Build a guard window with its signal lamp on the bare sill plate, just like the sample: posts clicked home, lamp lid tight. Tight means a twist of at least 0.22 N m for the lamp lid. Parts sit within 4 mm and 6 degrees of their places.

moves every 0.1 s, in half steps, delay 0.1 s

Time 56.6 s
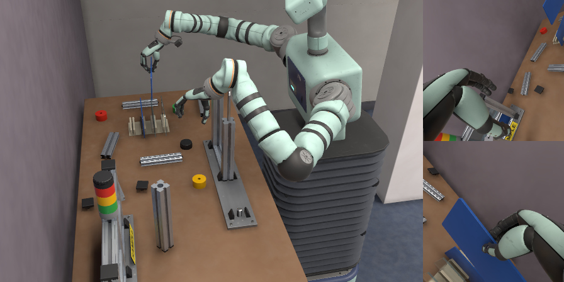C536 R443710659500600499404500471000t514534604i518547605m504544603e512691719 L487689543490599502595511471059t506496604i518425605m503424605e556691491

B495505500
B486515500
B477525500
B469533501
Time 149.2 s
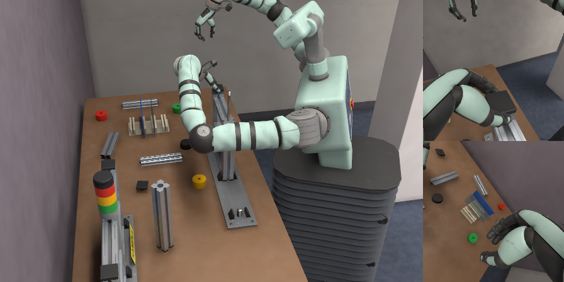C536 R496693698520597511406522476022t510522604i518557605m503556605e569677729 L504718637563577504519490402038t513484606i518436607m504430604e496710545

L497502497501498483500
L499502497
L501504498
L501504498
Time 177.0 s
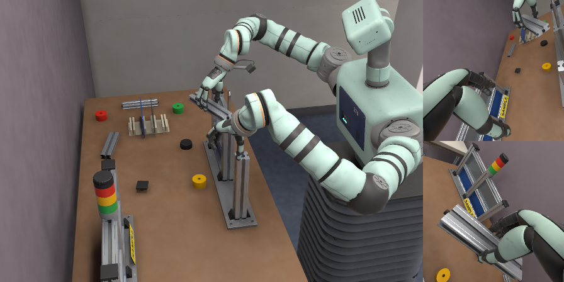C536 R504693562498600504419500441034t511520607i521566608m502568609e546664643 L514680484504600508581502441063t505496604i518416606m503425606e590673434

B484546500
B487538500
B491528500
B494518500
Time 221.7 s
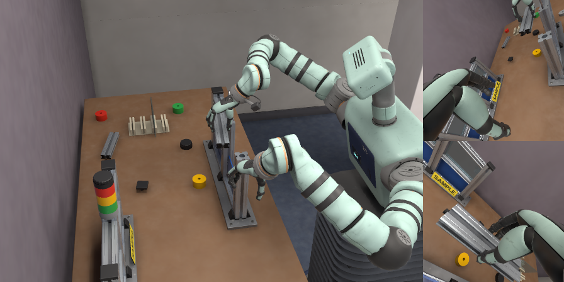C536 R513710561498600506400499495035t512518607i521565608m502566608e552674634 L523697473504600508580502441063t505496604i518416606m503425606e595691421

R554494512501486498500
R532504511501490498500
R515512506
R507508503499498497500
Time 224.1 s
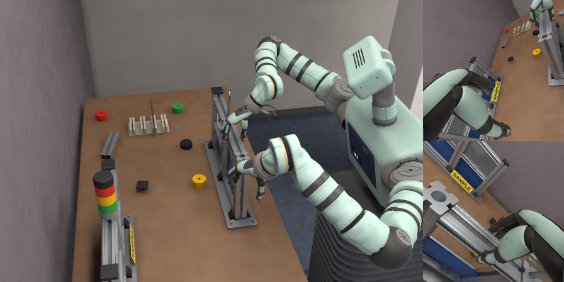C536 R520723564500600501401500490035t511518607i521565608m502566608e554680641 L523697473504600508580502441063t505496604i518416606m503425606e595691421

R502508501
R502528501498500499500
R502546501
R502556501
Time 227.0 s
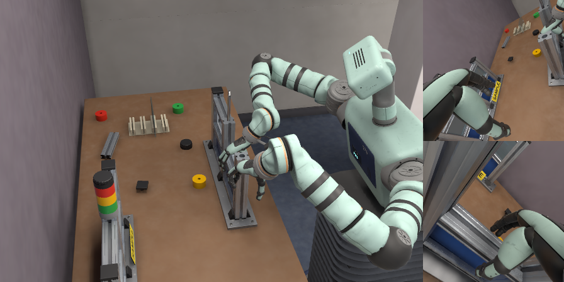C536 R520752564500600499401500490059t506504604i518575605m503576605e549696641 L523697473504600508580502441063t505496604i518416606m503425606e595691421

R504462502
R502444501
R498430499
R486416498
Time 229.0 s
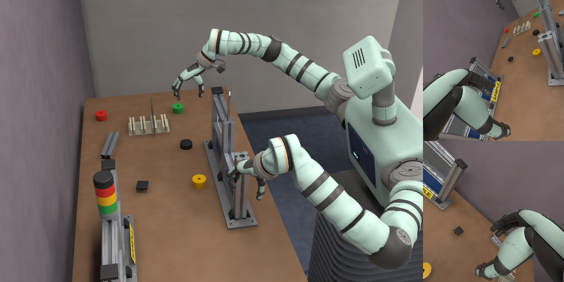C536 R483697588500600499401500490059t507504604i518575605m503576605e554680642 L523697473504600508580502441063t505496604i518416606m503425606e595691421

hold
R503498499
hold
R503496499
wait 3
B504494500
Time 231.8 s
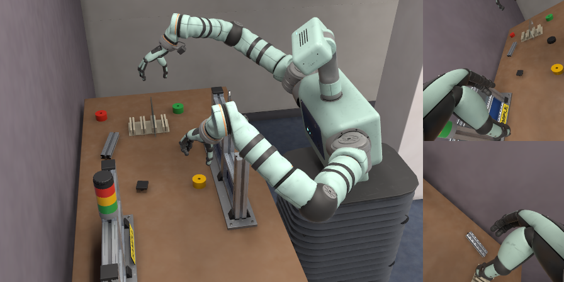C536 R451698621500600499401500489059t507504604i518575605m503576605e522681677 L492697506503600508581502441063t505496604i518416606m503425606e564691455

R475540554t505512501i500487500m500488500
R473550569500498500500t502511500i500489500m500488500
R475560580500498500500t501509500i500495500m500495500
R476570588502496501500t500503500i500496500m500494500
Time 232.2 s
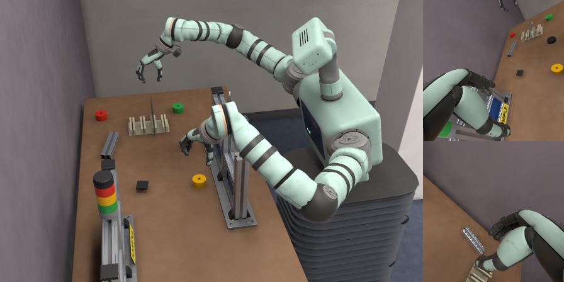C536 R445708634501600499401501487035t512515605i518562606m503563606e525687683 L492697507504600508581502441063t505496604i518416606m503425606e564691455

R478578588502496501500t500503500
R480582587502496501500t501507498i499492498m500495499
R487584586t500502500i500499500m500499500
R495584583499498502500
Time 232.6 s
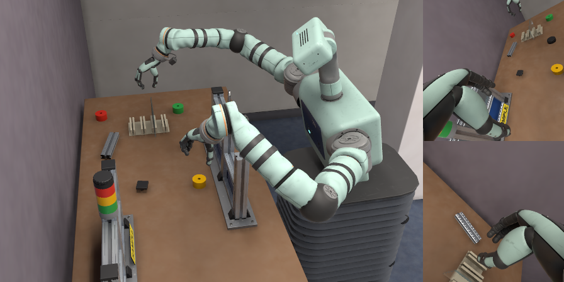C536 R439726653501600500401501484024t513521604i518557605m503559605e530695690 L492697507503600508581502441063t505496604i518416606m503425606e564691455

R502580577500496500500
R504572567502496501500
R505558554
R504548541
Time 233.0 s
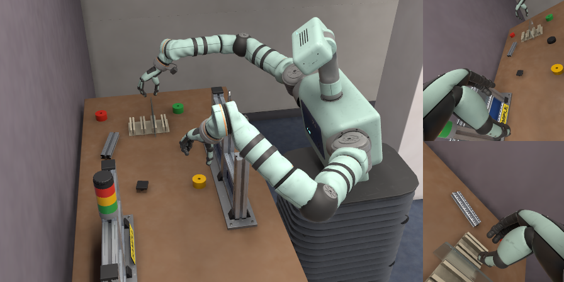C536 R439744670501600500402501482027t513520605i518559606m503559606e534701694 L492697507503600508581502441063t505496604i518416606m503425606e564691455

R503538523500500500500
R504530510500498500500
R505516504
R503502499
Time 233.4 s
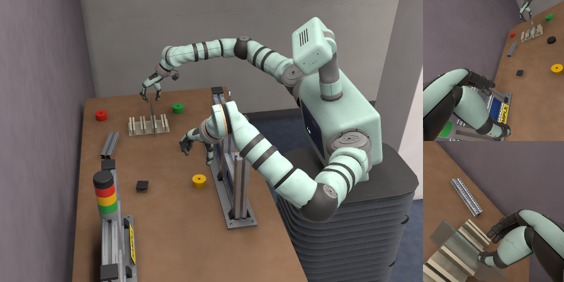C536 R439752675501600500402501481027t513520605i518559606m503559606e534703695 L492697507504600508581502441063t505496604i518416606m503425606e564691455

hold
L503498499
R503498499
R502506501500494500500
R501518503502488501500e490510493
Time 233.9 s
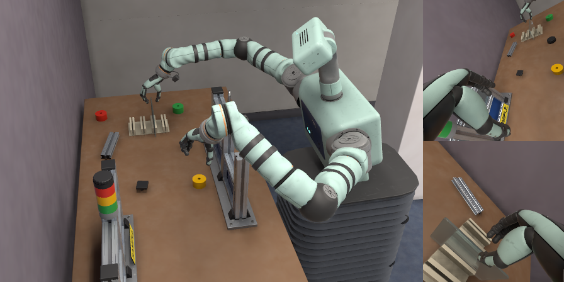C536 R439753675501600500402500480027t513520605i518559606m503559606e534704694 L492697507504600508581502441063t505496604i518416606m503425606e564691455

R502528501502488501500e490512493
R502534501500492500500
R503534499
R503530499
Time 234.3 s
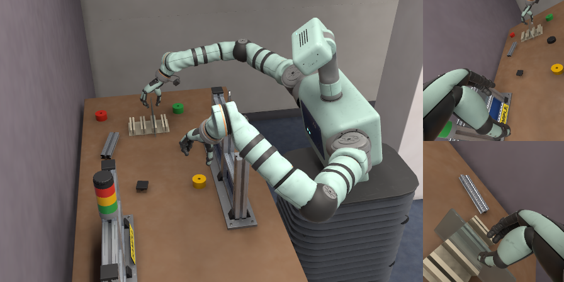C536 R439761675501600501404501473027t513520605i518559606m503559606e533707694 L492697507504600508581502441063t505496604i518416606m503425606e564691455

R504516500
hold
R503496499
hold
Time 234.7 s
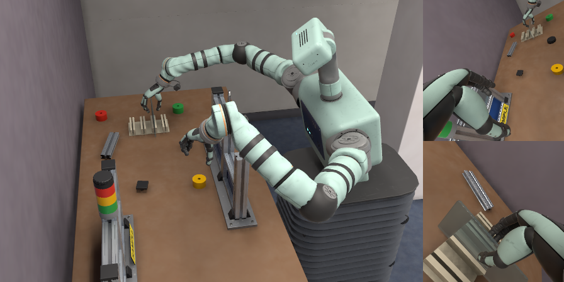C536 R439764675500600501404501473027t513520605i518559606m503559606e533708694 L492697507504600508581502441063t505496604i518416606m503425606e564691455

Rt501507500i500495500m500495500
Rt500508500i501496500
Rt500508500m500495500
Rt501509499i500496500m500494499
Rt501510499i500496500m500494499
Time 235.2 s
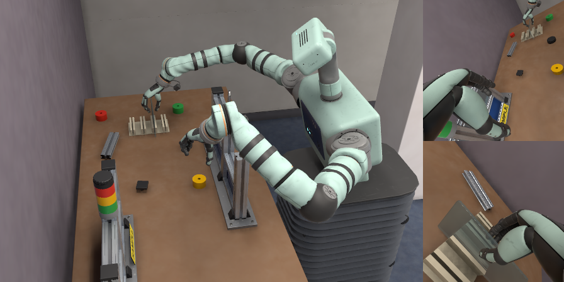C536 R439764675501600501404501473015t513527605i519555606m504554606e533708694 L492697507504600508581502441063t505496604i518416606m503425606e564691455

Ri499495500m500494499
Ri499494499m500494498
Ri499494498m500494498
Rt500503499i499493498m500493498
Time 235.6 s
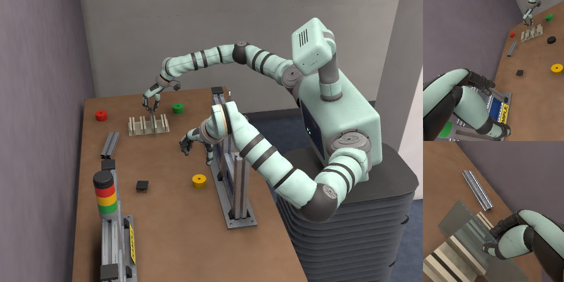C536 R439764675501600501404501473002t514535604i518549605m503548604e533708694 L492697507504600508581502441063t505496604i518416606m503425606e564691455

Rt500502498i500493497m500493497
Rt499502499i500493498m501493497
Rt499504498i500493498m501492496
Rt499509496m501492495
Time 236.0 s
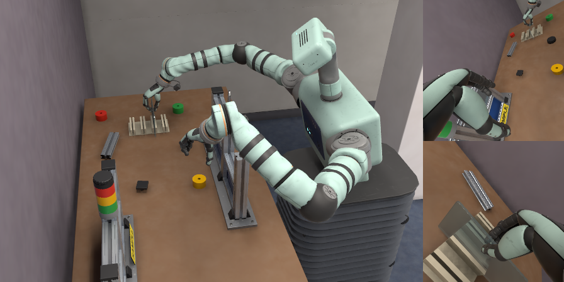C536 R439764675501600501404501473000t514532604i518545604m504544603e533708694 L492697507504600508581502441063t505496604i518416606m503425606e564691455

Rt499513496i499494498
hold
R503484499
R503466499t499508498m499498499
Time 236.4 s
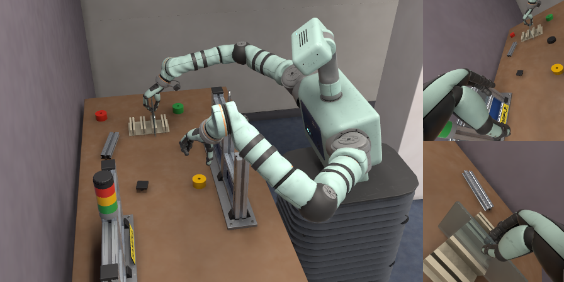C536 R439763675501600500404501473000t513532605i518545605m505543603e533708694 L492697507504600508581502441063t505496604i518416606m503425606e564691455

R503446499t499511496i500493497m499497498
R503432497t500514495i500492497m499495498
R499416487t500517493m500493496
R494402478
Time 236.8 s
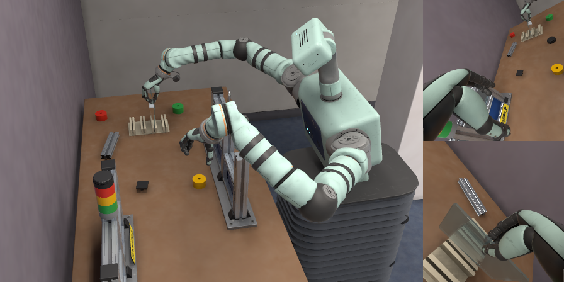C536 R439749674500600500404500473000t513533605i518544605m503544603e533703694 L492697507504600508581502441063t505496604i518416606m503425606e564691455

R491390466
R490382452
R489378443
R491382440e464460457
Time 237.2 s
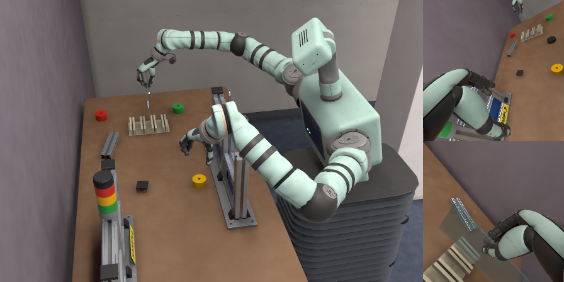C536 R436725665501600500404501473000t513533605i519545605m503544603e528695689 L492697507504600508581502441063t505496604i518416606m503425606e564691455

R496386438500498500500e466456453
R501386435
R508392434499498502500
R516398431499498502500
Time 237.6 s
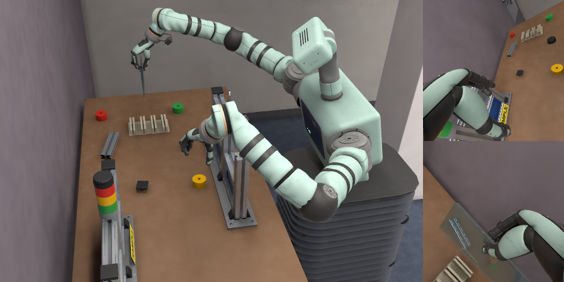C536 R436700651500600500404500472000t513533605i519545605m503544603e522686679 L492697507504600508581502441063t505496604i518416606m503425606e564691455

R523408431499498502500
R531422437
R536438450500498500500
R537454464
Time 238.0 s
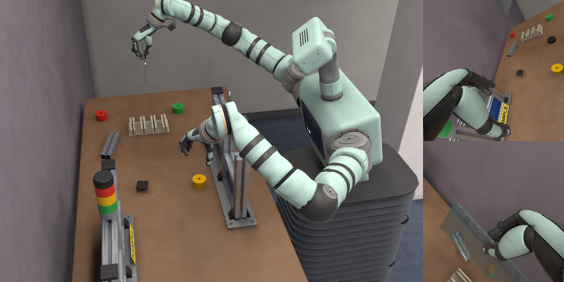C536 R442683637500600500404500471000t513533605i519545605m503544603e521678673 L492697506504600508581502441063t505496604i518416606m503425606e564691455

R530472476
hold
R504496500
hold
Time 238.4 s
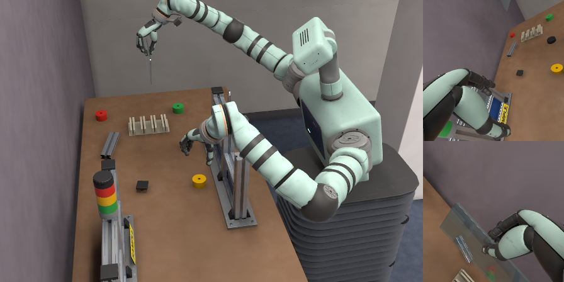C536 R445680634500600500404500470000t513533605i519545605m503544603e522676673 L492697507504600508581502441063t505496604i518416606m503425606e564691455

hold
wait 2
R504494502
hold
hold
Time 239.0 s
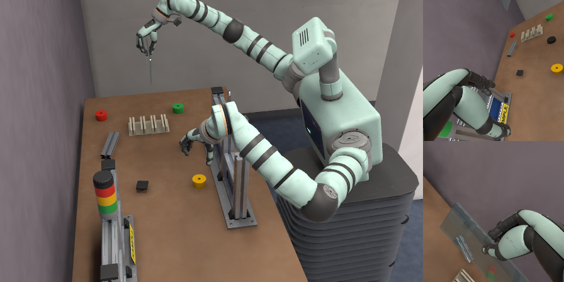C536 R445680634500600500404500470000t513533605i519545605m503544603e522676673 L492697507504600508581502441063t505496604i518416606m503425606e564691455

hold
B498503500
B492511500
B484523500
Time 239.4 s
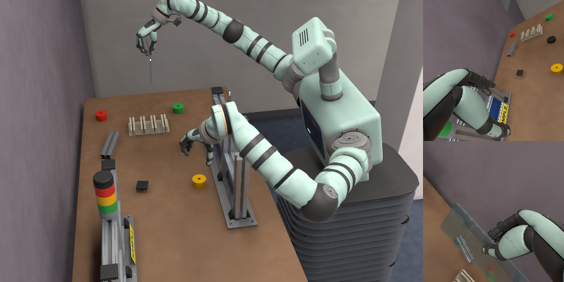C536 R446681634500600499404500470000t513533605i519545605m503544603e524676671 L493698506504600507581501441063t505496604i518416606m503425606e566691453

B477534500
B472542500
B468547500
B468548500
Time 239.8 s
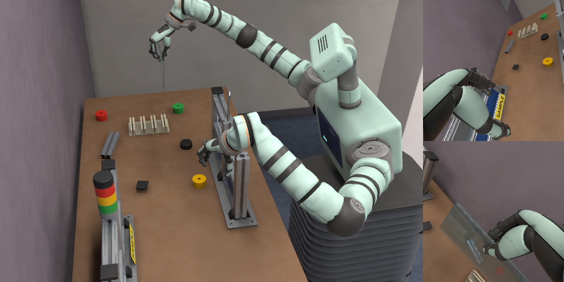C536 R463680617500600500404500470000t513533605i519545605m503544603e539676656 L509697489503600508581502441063t505496604i518416606m503425606e582691438

B470544500
B474538500
B480529500
B487518500
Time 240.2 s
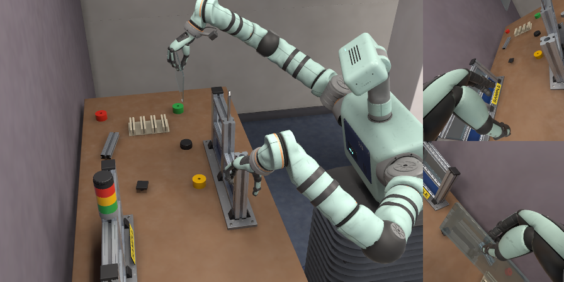C536 R477679602500600500404500470000t513533605i519545605m503544603e553676641 L524697474503600508581502441063t505496604i518416606m503425606e595691424

hold
hold
hold
hold
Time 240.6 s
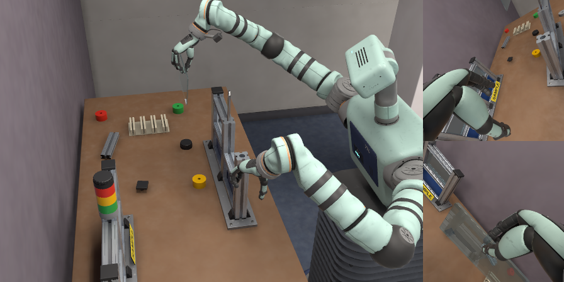C536 R477681602500600500404500471000t513533605i519545605m503544603e554676640 L524698474504600508581501441063t505496604i518416606m503425606e596691422

hold
hold
hold
hold
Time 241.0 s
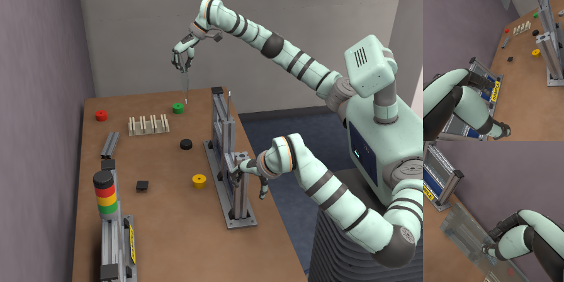C536 R478680601500600500404500470000t513533605i519545605m503544603e555676640 L525697473503600508581502441063t505496604i518416606m503425606e597691422

R511502483
R527504462
R539506443
R550508428
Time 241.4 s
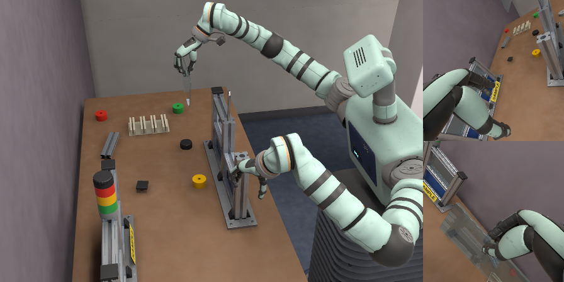C536 R483682594500600500404500471000t513533605i519545605m503544603e555676641 L525697474504600508581502441063t505496604i518416606m503425606e597691422

R564512416
R574518412
R581520413
R585520417
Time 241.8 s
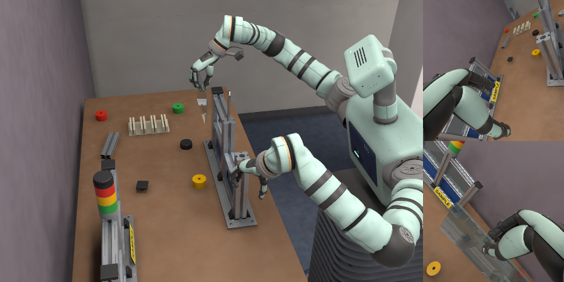C536 R498686575499600500404499471000t513533605i519545605m503544603e556674641 L525697474504600508581502441063t505496604i518416606m503425606e597691422

R584518429499498497500
R580516445
R570516469498498499500
R559516488
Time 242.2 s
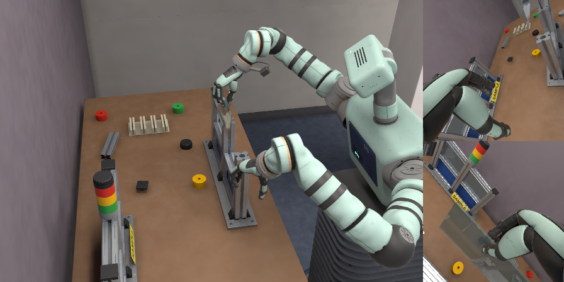C536 R515691563499600500405499470000t513533605i519545605m503544603e557671640 L525697473504600508581502441063t505496604i518416606m503425606e597691422

R538516499
R518516503
R507510503
hold
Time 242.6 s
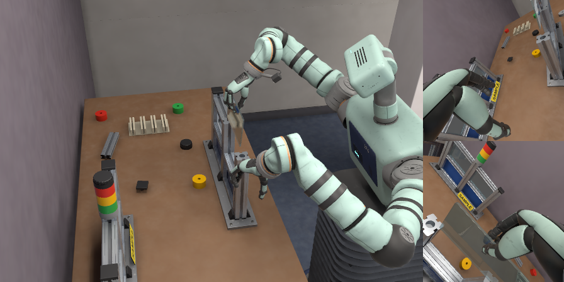C536 R520695563499600499405499470000t513533605i519545605m503544603e558672642 L525697474504600508581502441063t505496604i518416606m503425606e597691422

hold
hold
R503498499501500498500
R502500496504502495500
R501504494505504493500
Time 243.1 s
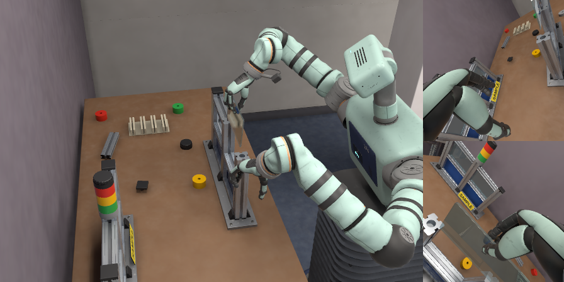C536 R520695563501600500405501470000t513533605i519545605m503544603e557671641 L525697474503600508581502441063t505496604i518416606m503425606e597691422

R501506494507504494500
R502508496504502495500
R501510498
R502510501
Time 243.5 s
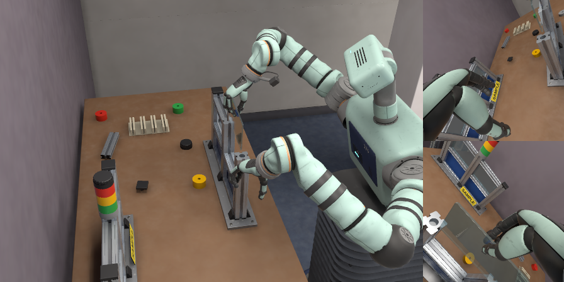C536 R520697562505600504404506472000t513533605i519545605m503544603e556671639 L525697474504600508581502441063t505496604i518416606m503425606e597691422

R504508502
R502506501
R503504499
R503504499498500499500
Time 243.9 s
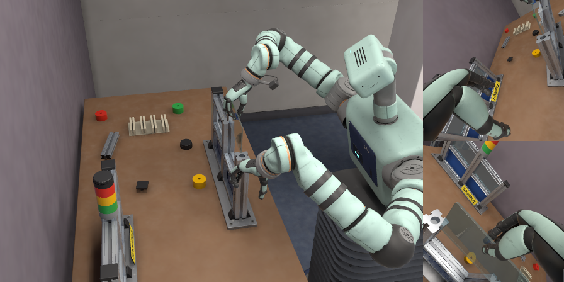C536 R520700562505600504404506472000t513533605i519545605m503544603e556672639 L525697474504600508581502441063t505496604i518416606m503425606e597691422

R501506503494500498500
R501506507494500499500
R502508510494500499500
R501512507494500499500
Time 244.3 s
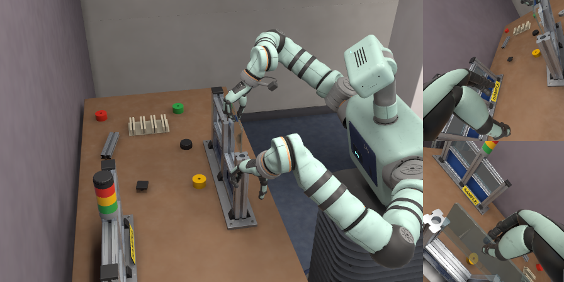C536 R520702562506600500404506472000t513533605i519545605m503544603e556674641 L525697474504600508581502441063t505496604i518416606m503425606e597691422

R502514505
R503510503498500499500
R502504501
hold
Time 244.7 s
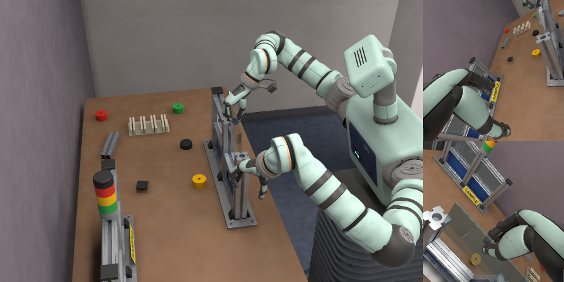C536 R520705563507600497404506472000t513533605i519545605m503544603e557676643 L525697474504600508581502441063t505496604i518416606m503425606e597691422

hold
hold
R502510501
R502534501
R502554501
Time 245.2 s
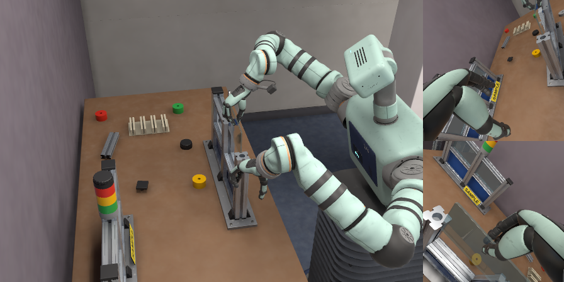C536 R520708563507600498404506472000t513533605i519545605m503544603e556677643 L525697474503600508581502441063t505496604i518416606m503425606e597691422

R502564501
R504566502
R504564502
R502554501500502500500
